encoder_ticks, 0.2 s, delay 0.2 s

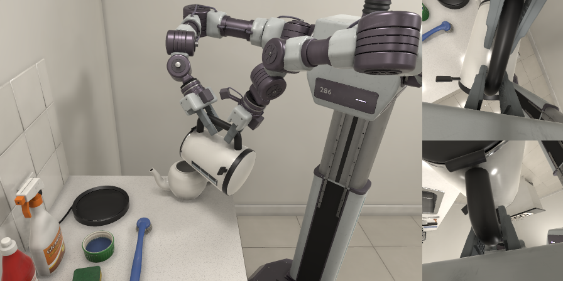R joints 108 77 -114 118 -52 34 45, 389 -251 292, -5 69 -72, -100 -9 -2, 24. L joints 107 -7 -104 105 -46 0 -60, 383 -212 284, 2 -44 -90, -100 -9 2, 23. Torso joints 942. Camera 1037 280 740, -66 -57 -49, -67 74 5
3276,2920,748,3390,1455,2437,2555,24,3267,1966,859,3240,1521,2053,1367,23,942

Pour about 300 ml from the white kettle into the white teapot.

3278,2923,749,3391,1453,2437,2557,0,3270,1968,862,3245,1520,2052,1371,0,942
